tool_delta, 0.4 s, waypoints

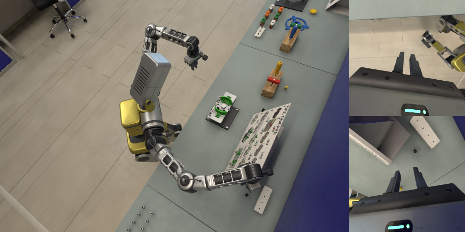R 195 1124 214, -1 100 1, 39 1 -92, 35. L -20 1119 944, -1 100 0, -75 0 -66, 16. Base. Camera 1316, -12 88 47, 99 13 0

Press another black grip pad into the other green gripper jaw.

R506543582499501498500 L499500500500500500500 B500500500
